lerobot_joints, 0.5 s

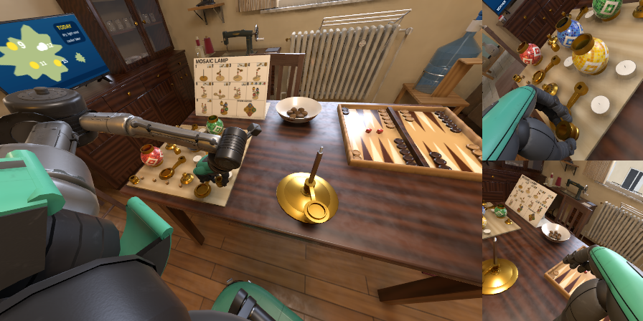R joints 81 64 -39 96 112 -80 -4, 512 -228 347, -10 37 -92, 73 66 19, 96, tips 15 -12 123, 21 106 124, 4 106 125, -13 107 122, -28 104 102. L joints 115 75 -119 142 63 -111 152, 338 318 85, 0 0 -100, -6 -100 0, 20, tips 15 -28 124, 24 -63 126, 6 -62 126, -10 -43 56, -22 -42 51. Torso joints 193. Base. Head 35 37. Camera 152 51 480, 52 46 -71, 57 -81 -11
{"right_j1.pos": 81.4, "right_j2.pos": 64.1, "right_j3.pos": -38.6, "right_j4.pos": 96.5, "right_j5.pos": 111.7, "right_j6.pos": -80.1, "right_j7.pos": -3.7, "right_grip.pos": 100, "right_thumb_x.pos": 15.0, "right_thumb_y.pos": -12.0, "right_thumb_z.pos": 123.1, "right_index_x.pos": 21.1, "right_index_y.pos": 105.6, "right_index_z.pos": 124.2, "right_middle_x.pos": 4.0, "right_middle_y.pos": 106.2, "right_middle_z.pos": 125.3, "right_ring_x.pos": -12.5, "right_ring_y.pos": 106.7, "right_ring_z.pos": 121.6, "right_little_x.pos": -28.1, "right_little_y.pos": 104.4, "right_little_z.pos": 102.2, "left_j1.pos": 114.8, "left_j2.pos": 75.2, "left_j3.pos": -119.2, "left_j4.pos": 141.8, "left_j5.pos": 62.9, "left_j6.pos": -110.6, "left_j7.pos": 152.2, "left_grip.pos": 21, "left_thumb_x.pos": 15.3, "left_thumb_y.pos": -27.6, "left_thumb_z.pos": 124.2, "left_index_x.pos": 24.5, "left_index_y.pos": -62.8, "left_index_z.pos": 125.7, "left_middle_x.pos": 6.2, "left_middle_y.pos": -62.5, "left_middle_z.pos": 125.7, "left_ring_x.pos": -9.9, "left_ring_y.pos": -43.1, "left_ring_z.pos": 55.8, "left_little_x.pos": -22.0, "left_little_y.pos": -42.1, "left_little_z.pos": 50.8, "t1.pos": 192.9, "forward.pos": 0.0, "left.pos": 0.0, "turn_left.pos": 0.0, "pan.pos": 35.5, "tilt.pos": 37.1}

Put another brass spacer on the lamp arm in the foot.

{"right_j1.pos": 82.5, "right_j2.pos": 64.5, "right_j3.pos": -39.0, "right_j4.pos": 96.8, "right_j5.pos": 112.1, "right_j6.pos": -80.2, "right_j7.pos": -3.3, "right_grip.pos": 100, "right_thumb_x.pos": 14.9, "right_thumb_y.pos": -11.9, "right_thumb_z.pos": 123.1, "right_index_x.pos": 21.1, "right_index_y.pos": 105.6, "right_index_z.pos": 124.3, "right_middle_x.pos": 3.9, "right_middle_y.pos": 106.2, "right_middle_z.pos": 125.3, "right_ring_x.pos": -12.6, "right_ring_y.pos": 106.7, "right_ring_z.pos": 121.6, "right_little_x.pos": -28.2, "right_little_y.pos": 104.3, "right_little_z.pos": 102.2, "left_j1.pos": 124.3, "left_j2.pos": 64.5, "left_j3.pos": -114.2, "left_j4.pos": 142.3, "left_j5.pos": 70.6, "left_j6.pos": -109.6, "left_j7.pos": 140.5, "left_grip.pos": 5, "left_thumb_x.pos": 16.9, "left_thumb_y.pos": -41.6, "left_thumb_z.pos": 120.3, "left_index_x.pos": 23.0, "left_index_y.pos": -54.8, "left_index_z.pos": 123.4, "left_middle_x.pos": 6.0, "left_middle_y.pos": -55.8, "left_middle_z.pos": 123.3, "left_ring_x.pos": -10.1, "left_ring_y.pos": -43.3, "left_ring_z.pos": 55.7, "left_little_x.pos": -21.6, "left_little_y.pos": -42.1, "left_little_z.pos": 50.7, "t1.pos": 189.4, "forward.pos": 0.0, "left.pos": -0.1, "turn_left.pos": 0.0, "pan.pos": 35.5, "tilt.pos": 37.1}
